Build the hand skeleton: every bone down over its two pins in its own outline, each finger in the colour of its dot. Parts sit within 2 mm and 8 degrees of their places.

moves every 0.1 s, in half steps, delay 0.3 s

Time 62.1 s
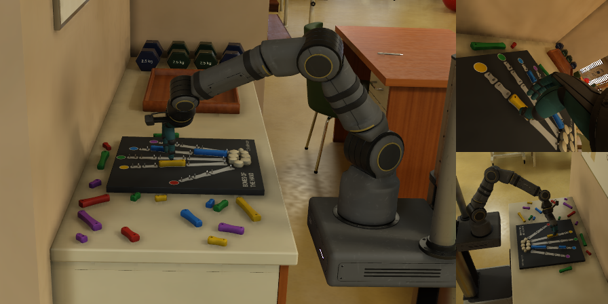C521 R470653646499600505473495596029t513519605i518560605m504560605e549578598

R518494450498454501500
R519494447498454501500
R518494445500454500500
R518496443500456500500
R518496445500456500500
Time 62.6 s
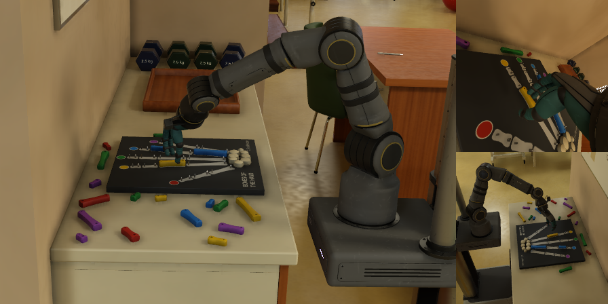C521 R474651637497600504447495584033t512517605i518562605m504562605e559572600

R517498448500456500500
R517498448500454500500
R517498446500454500500
R517498446500454500500
R517500448498456501500
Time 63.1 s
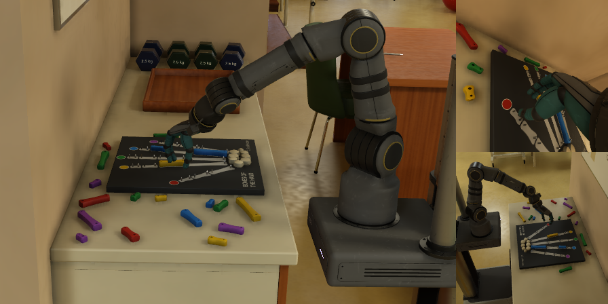C521 R477651626495600503422494563033t512516605i518562605m504562605e569568606

R518500450498456499500
R517502448498456499500
R517502448500454500500
R515502446500454500500
R515504446500454500500
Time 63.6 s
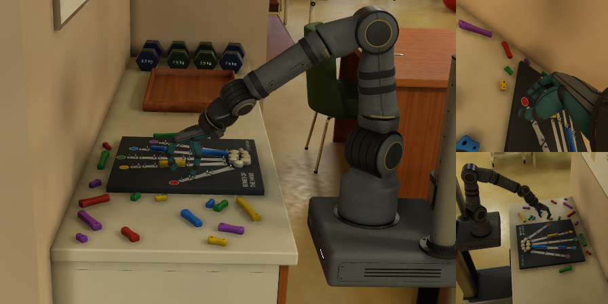C521 R481651616494600502407494537033t512516605i518562605m504562605e577567611

R515504446500456500500
R517506446498456501500
R517506448498456501500
R517506448498454501500
R517506448500454500500
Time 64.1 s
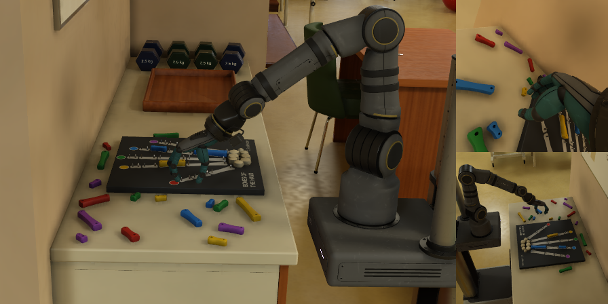C521 R484651604494600500400494502033t512516605i518562605m504562605e580566615

R517508448500454500500
R515510448499454498500
R514510451499456498500e475514554
R512510453499460498500e473516553
R512510461500466500500
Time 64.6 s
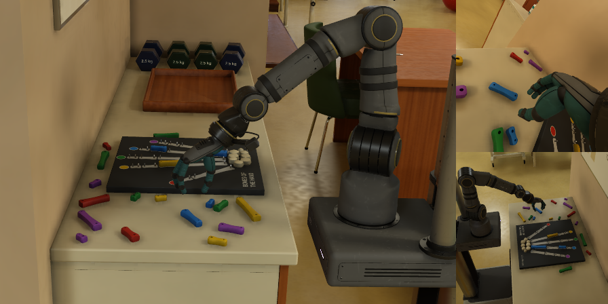C521 R488653592494600498405494470033t512516605i518562605m504562605e580567620

R511510470500474500500
R507506481500484500500
hold
R499500498
hold
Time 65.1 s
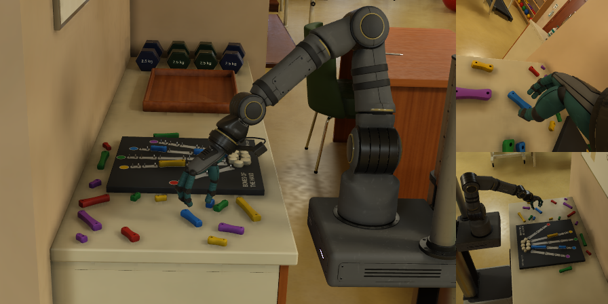C521 R490655584496600496416494447033t512516605i518562605m504562605e575570630

hold
R493504498t500504500i500497500m500498500
R486508493i500498500m499500500
R483516490t501508499i500495499m500498500
R483520492t500501500i500499500m500499500
R489524497t500504499i500497500m500498500
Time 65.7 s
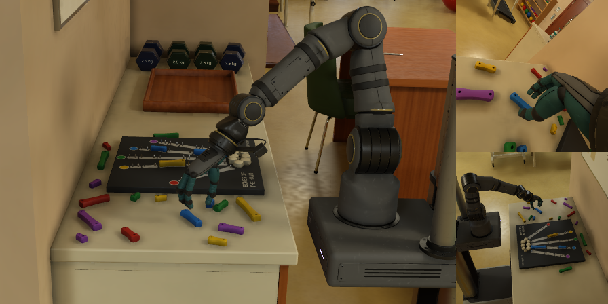C521 R490655583496600496417494445031t513518605i518561605m504562605e574570631

R494528500t500498500i500500501m500498500
R498526501m500498500
R500522500
R500514500
R498510501
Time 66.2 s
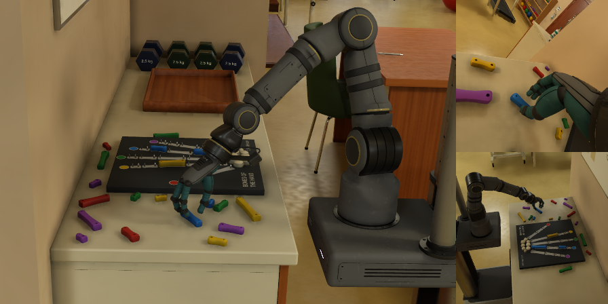C521 R488660582496600496417494445024t513522604i518558606m504560605e569571629

hold
Ri500500499
hold
hold
hold
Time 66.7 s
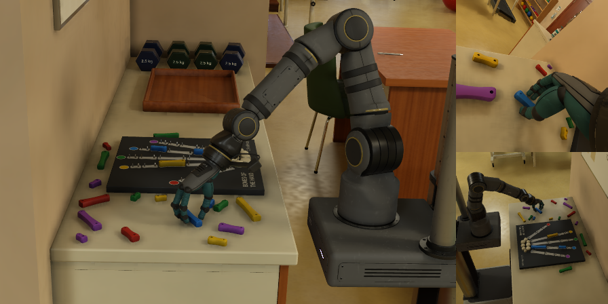C521 R488663581496600496417494445026t513520604i518558606m504559605e567571628

R500500500t500502500i500498500m500498500
R500502500t500504500i500496500m500496500
Rm500496500
Rt500504500i500496500m500496500
Rt500504500i500496500m500496500
Rt500504500i500496500m500496500
Rt500505500i500496500m500495500
Rt500505500i500496500m500495500
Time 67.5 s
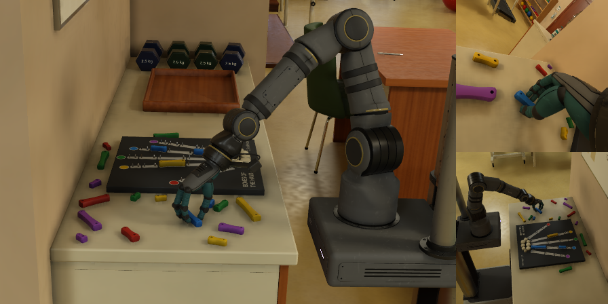C521 R488663581496600496417494445019t513523604i518554605m504555605e567571628

Rt500501500i500496500m500495500
Rt500504499i500499500m500500499
Rt500508498i500497499m500499499
Rt501512496i500496498
R498496501m500498499
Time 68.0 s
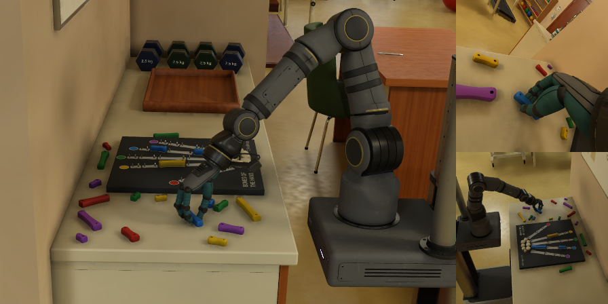C521 R488663581496600496417495445012t513525605i518550605m504549606e567571628

R498490501t501511497i500494498m500496499
R500478500
R500470500t500509498i499493498m500495498
R501460502
R499458504
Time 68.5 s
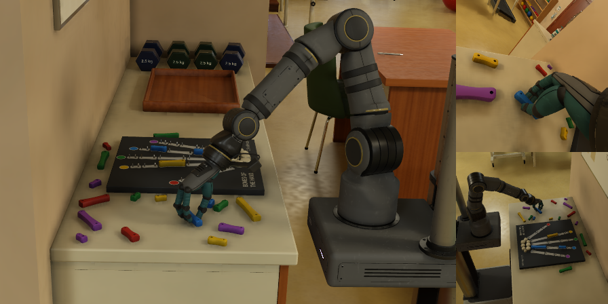C521 R488663581496600496417495445011t513527604i518550605m504550605e567571628

R499468513500506500500
R497480521500514500500
R495492535500524500500
R492494546500532500500
R490496556500540500500
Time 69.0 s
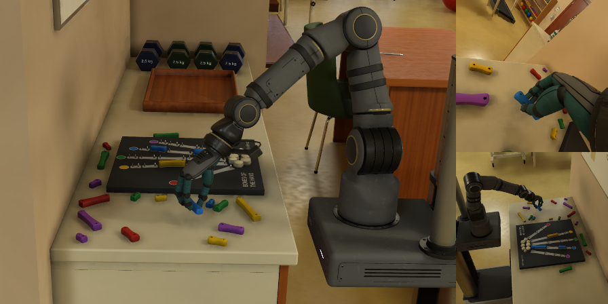C521 R488655582496600497416494446010t513526605i517550605m503549605e572570629

R489496561500544500500
R488498563500546500500
R488498565500546500500
R487498568500546500500
R488496570500548500500
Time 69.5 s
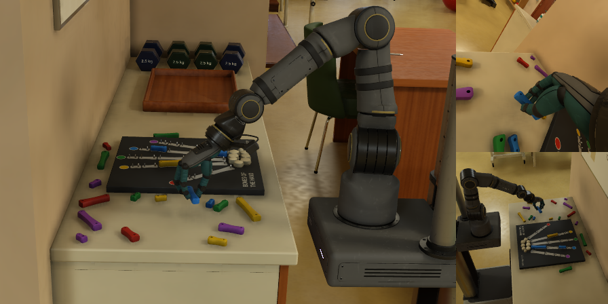C521 R487654590495600497407494463010t513526605i517550605m503549605e577568622

R486496570500548500500
R485494568500548500500
R487496568500546500500
R487496566500546500500
R489498567502546499500
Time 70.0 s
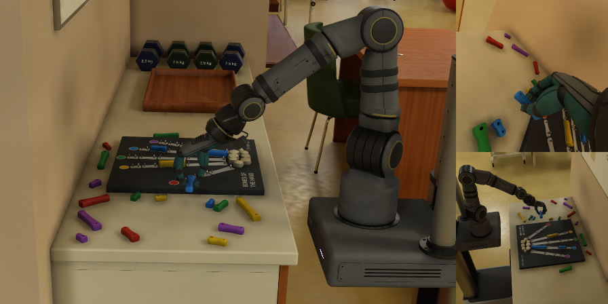C521 R484653605494600499400494499010t513526605i517550605m503549605e580567615

R489496567502548499500
R491496567502548499500
R488494565500548500500
R490496565500546500500
R488496563500546500500
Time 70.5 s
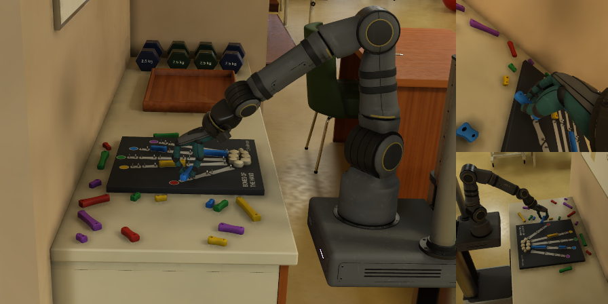C521 R482653618495600501406495532010t513527605i517550605m503549605e578567612

R488498565500546500500
R488498565500546500500
R489500567502546499500
R489500567502546499500
R487500568502546499500
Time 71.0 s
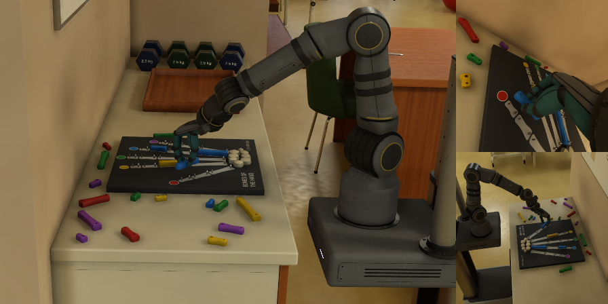C521 R480652632495600503422495562010t513527605i517550605m503549605e572568609

R487500568500546500500
R489502567500546500500
R489502567501546502500
R487502568501546502500
R487502568502546499500
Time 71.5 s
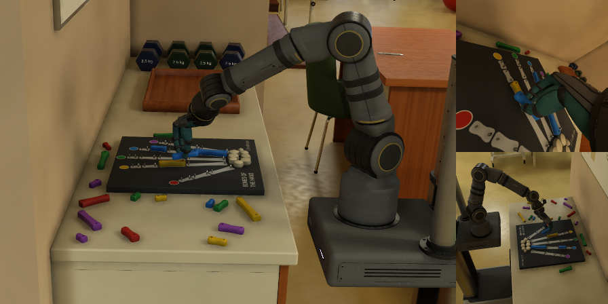C521 R478652645497600504447495584010t513527605i517550605m503549605e563570605

R487504568500546500500
R488504565500546500500
R490502563500544500500
R491500558500542500500
R493500550502534499500
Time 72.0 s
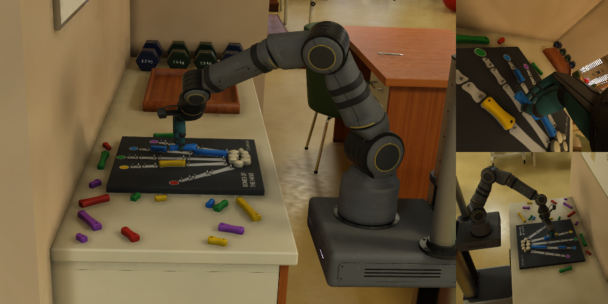C521 R475652659499600505478495597010t513527605i517550605m503549605e550576603

R492502539502526501500
R496506524502516499500
R497512511
R499514504
R500516500
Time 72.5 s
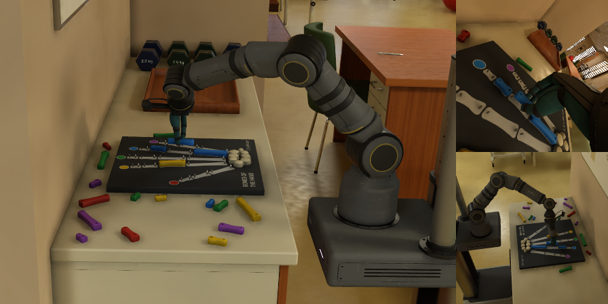C521 R474653670500600505504495600010t513527605i517549605m503549605e540584606

R500514500
R500510500
R500506500t499510497m500497499
hold
hold
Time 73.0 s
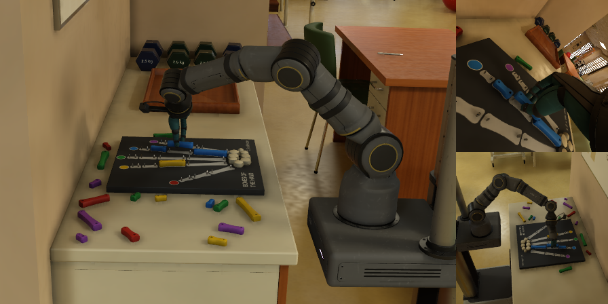C521 R473656672500600506509494599010t513527605i517549605m503549605e538586606

hold
R500500500498500501500
R499502498496502501500
R499504498
hold
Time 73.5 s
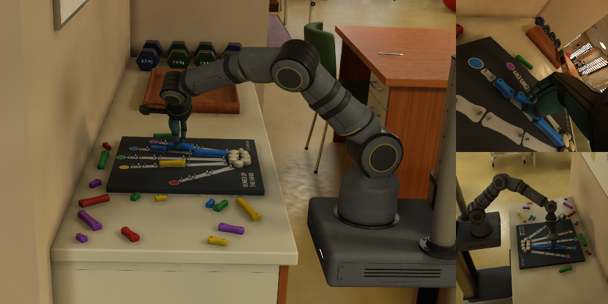C521 R473656672500600506509494599010t512527605i517549605m503550605e537586606

R500504500
R500506500
R499506502
R499506502
hold
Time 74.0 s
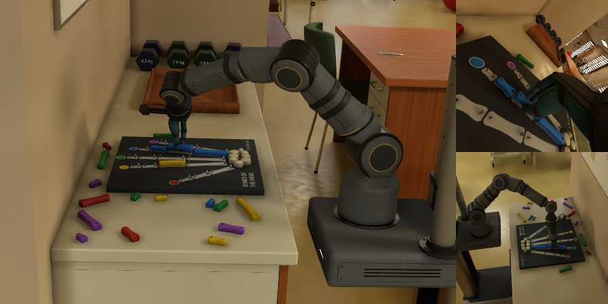C521 R473657671500600504510496599010t512527605i517549605m503550605e537586607

R500502500
Rt501510497
hold
hold
R500502500
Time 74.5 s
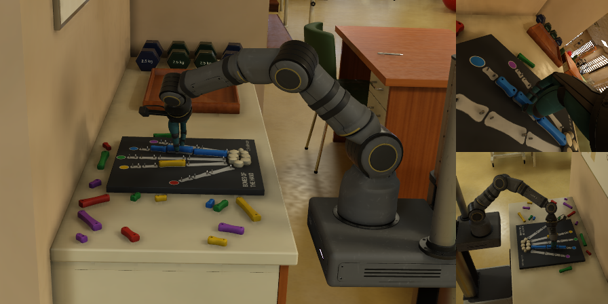C521 R473658672500600504510496599010t512527605i517549605m503550605e537587607

R500506500
R500508500
R500508500
hold
hold
Rt501507498i500495498m500497499
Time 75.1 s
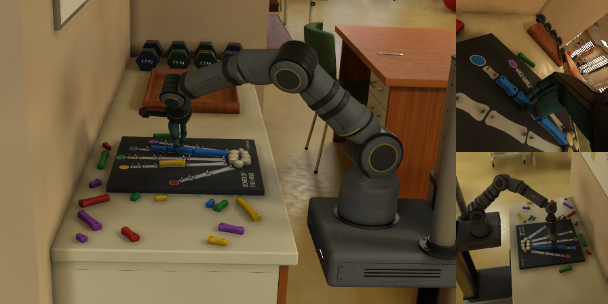C521 R473659671500600504510496599010t512527605i517549605m503550605e537587607

R500500500t500502500i500498500m500499500
Rt500499500i500501500m500501500
R500498500t500499500i500501500
R500492500t500498500i500502500m500502500
R500484500t500497500i500503500m500503500
R501472502t500495500i500506500m500507500
R501466502i500506500
R501472502
R500484500
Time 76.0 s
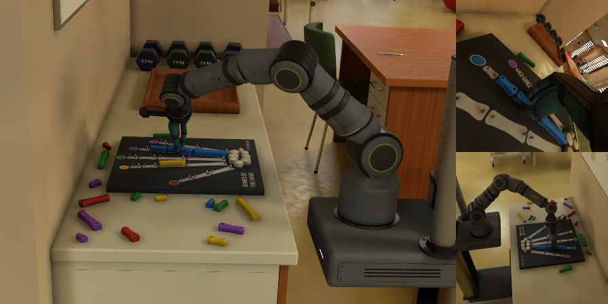C521 R473658671500600504510496599015t512524605i517552606m503552606e537587607

Rt501500500
hold
hold
R507496486t500497500i500503500m500503500
R512492468500502500500
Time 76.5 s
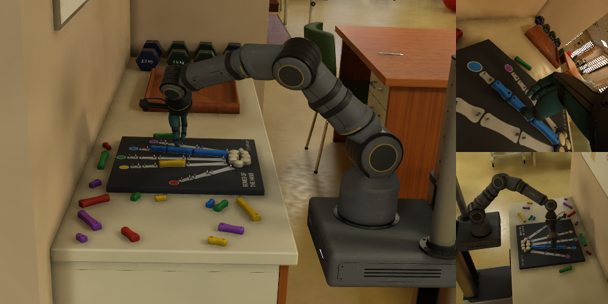C521 R473654671500600504510496599025t513520605i517558606m503558606e538585607

R521490439500504500500
R528488418
R533490398500506500500
R536490389500506500500
R537492384500508500500
R537494382499506498500
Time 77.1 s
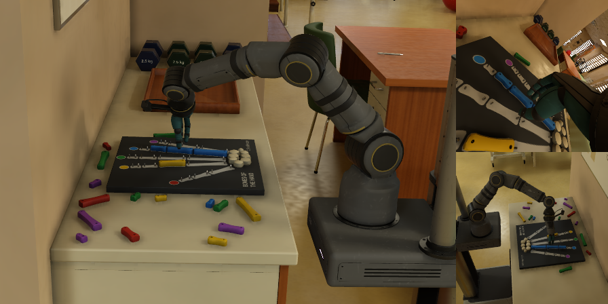C521 R476652663500600504512496599031t512518605i517561606m503561606e542582603

R537496382499506498500
R539498384499506498500
R541498381499506498500
R541498381499506498500
R539500382499506498500
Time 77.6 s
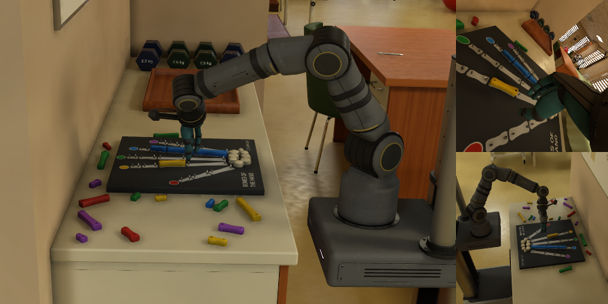C521 R483651642499600505515495599031t512518605i517561606m503561606e553576596

R538502386499508498500
R535502385499508498500
R537502384499508498500
R537502384499506498500
R540506386499506498500
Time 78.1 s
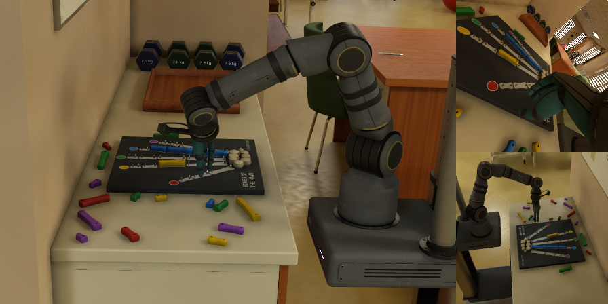C521 R492651615500600505520495598031t512518605i517561606m503561606e561574592

R538508386499506498500
R536510387499506498500
R533512390499506498500
R530512397500506500500
R525512415
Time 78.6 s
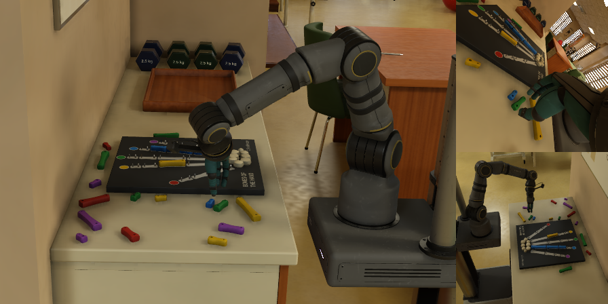C521 R500651590501600505524495597031t512518605i517561606m503561606e563575586

R520512435500504500500
R512508460
hold
hold
hold
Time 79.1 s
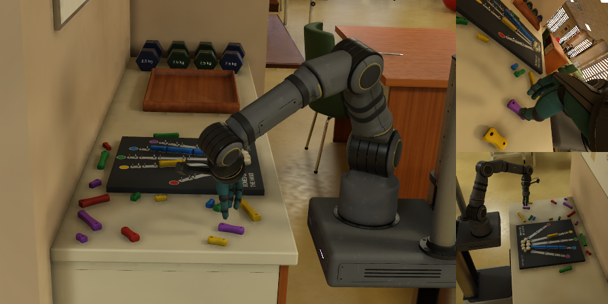C521 R507654570501600506528494596031t512518605i517561606m503561606e563579579

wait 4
R499498504
hold
hold
R499500502
hold
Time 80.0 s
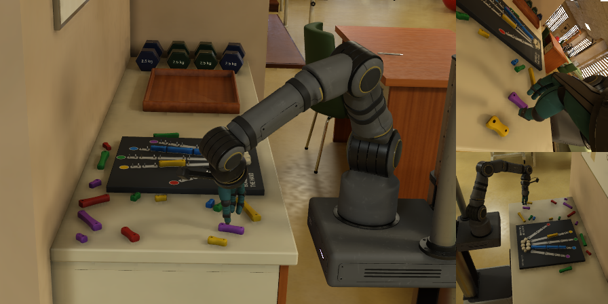C521 R507654567501600506529494596031t512518605i517561606m503561606e563580577

Rt500502500i500499500m500499500
R502504508498502499500t501506499i500496499m500497499
R506510515t500502500i500497500
R507518519t500501500
R505522519e505500497
R504526514
R502528508
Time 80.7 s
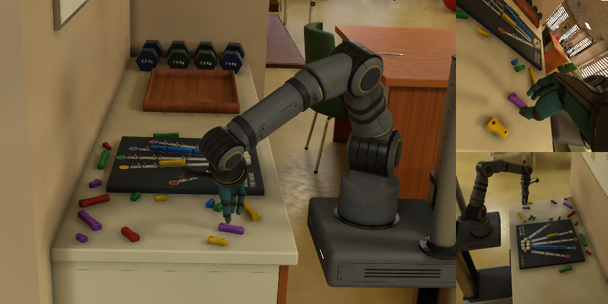C521 R508655568502600505529495595025t513521604i517558605m503559605e563579578

R501528504
R499524502
R498518501
R498512501
hold
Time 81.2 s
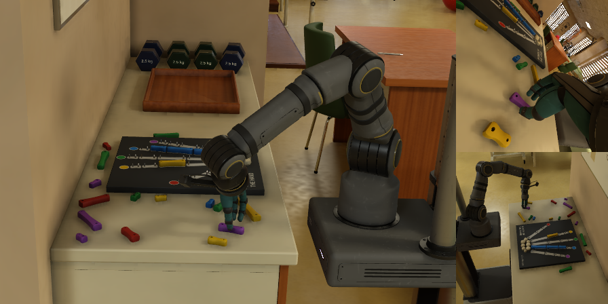C521 R509661571502600505529495595025t513520605i517558606m503558605e563580577

hold
Rt500503500i500496500m500498501
Rt500505500i500494500m500496501
Ri500494500m500496500
Rt500505500i500494500m500494500
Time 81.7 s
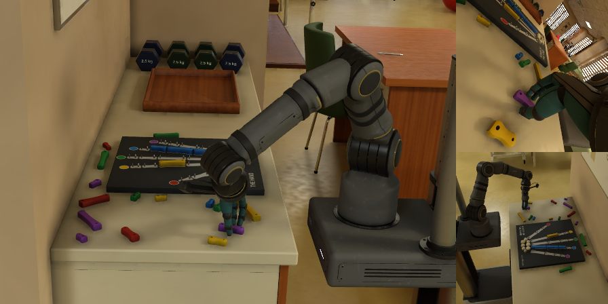C521 R508663570502600505529495595025t513520605i517558606m503558605e562581576

Rt500505500i500494500m500494500
Rt500505500i500494500m500495500
Rm500494500
Rt500504499i500497499m500499499
Rt500508498i500495498m501498499
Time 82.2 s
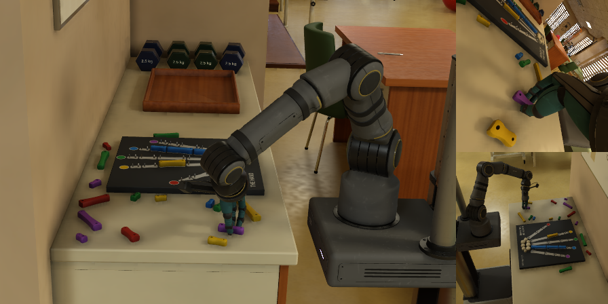C521 R508663570502600505529495595013t513525605i517550606m503551606e562581576

Rt501513496i500492497m501497498
hold
Rm500496498
Ri499492497
hold
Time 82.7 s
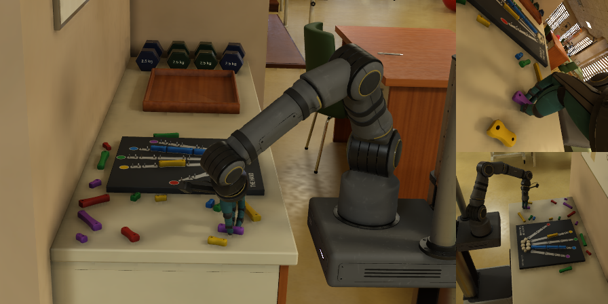C521 R508663570502600505529495595011t513526605i518548606m504550606e562581576

hold
hold
R499494502
R499486502
R499476502
R501470502
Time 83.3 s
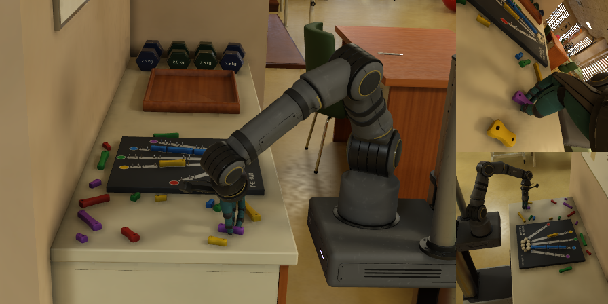C521 R508663570502600505529495595010t513526605i518548606m504550605e562581576

R501464502
R499460502
R496468509500494500500
R494480518500486500500
R492492531500476500500
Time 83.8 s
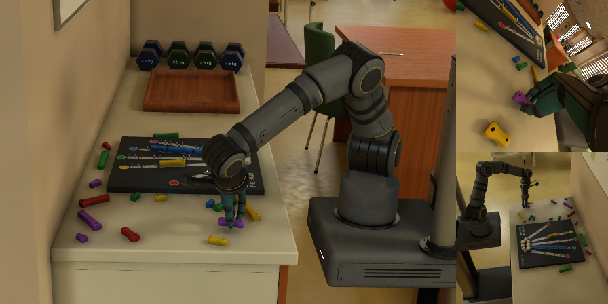C521 R509659571502600505529495595010t513526605i518548606m504550605e563579578

R489496542500466500500
R485496552500460500500
R482496557500456500500
R483496559500454500500
R485496560501454502500
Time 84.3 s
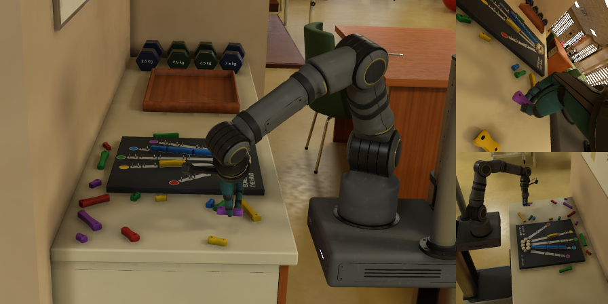C521 R508654574501600505521495598010t513526605i518548606m504550605e566576582

R487496561501452502500
R487496561501452502500
R487498559500452500500
R487498559500454500500
R486498557500454500500
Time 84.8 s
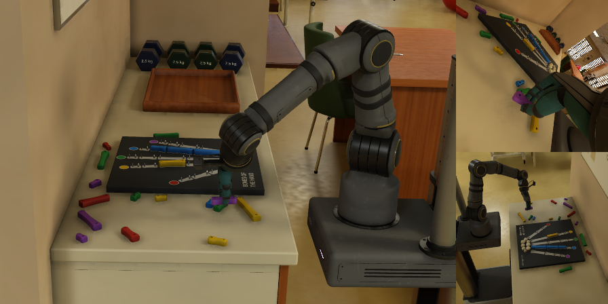C521 R504654587499600505486495599010t513526605i518548606m504550605e571571592

R485496560500454500500
R485498560500454500500
R483498560500454500500
R483498560500454500500
R483496560501452502500
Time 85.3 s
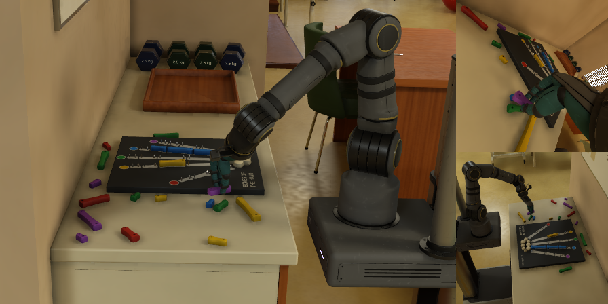C521 R501653599498600504453495588010t513526605i518548606m504550605e576567606

R485496560501452502500
R485498560500452500500t502512496
R486498557500454500500e534510557
R485498560500454500500e531512554
R485498560500454500500e529514552
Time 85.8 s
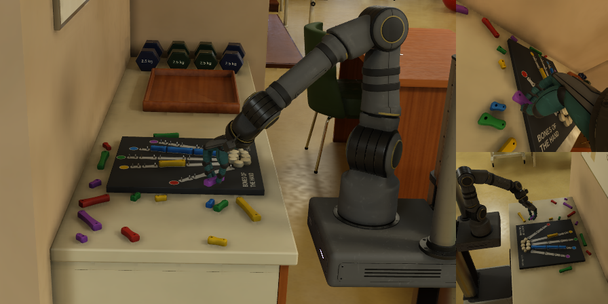C521 R498653610496600503429495570010t513526605i518548606m504549605e583567619

R484498562500454500500e526516549
R483498560500452500500e521522554
R483496560501452502500e518530568
R484496562501452502500e519542586
R486496562501454502500e518560605
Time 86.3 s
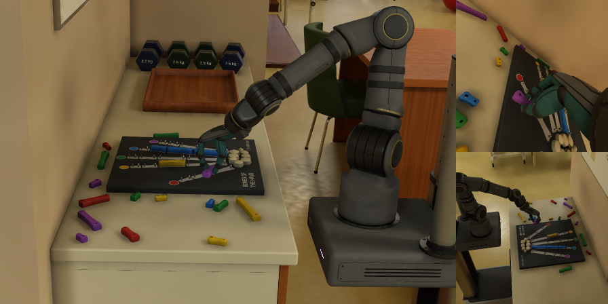C521 R495652624496600502408495539010t513526605i518548606m504549605e589570630

R486498562500454500500
R485500560500454500500
R485500560500452500500
R485500560502452499500
R485500560502452499500
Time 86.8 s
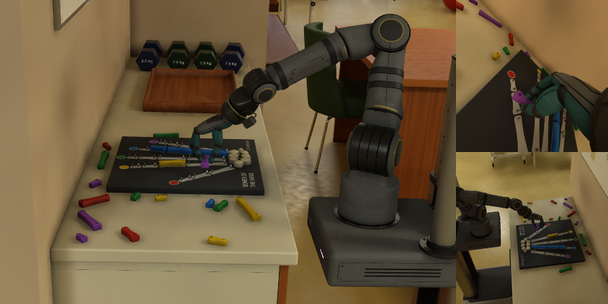C521 R492652636494600500401494509010t513526605i518548606m504549605e593579649

R483500559502454499500
R482500557500454500500
R484500556500452500500
R484502558500452500500e459554525
R485502560502452499500e454536514
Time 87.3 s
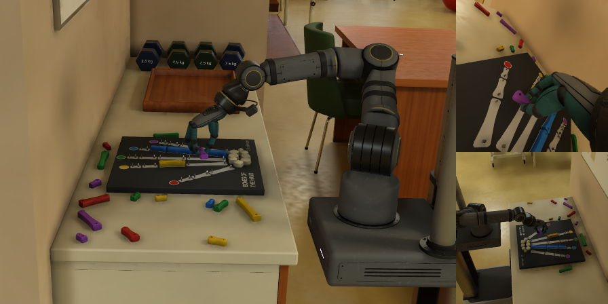C521 R489652648495600499403495475010t513526605i518548606m504549605e593600668

R484502558502454499500e446520508
R482500557500454500500e439516504
R482500557500454500500e432510500
R483502559500452500500e424508494
R484502558502452499500e416508487
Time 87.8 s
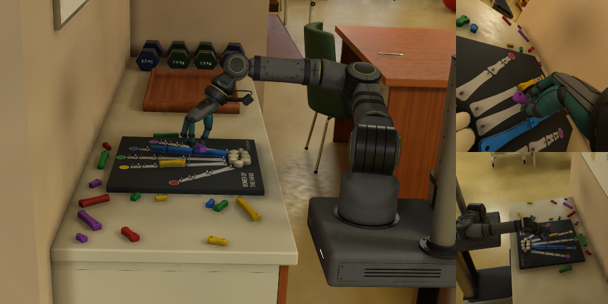C521 R485652662496600497419495441010t513526605i518548606m504549605e584612673

R484504556502452499500e408508481
R483504554502456499500e402508473
R482502550500460500500e395512464
R487502543500466500500e398516459
R490500532502474499500e410516458
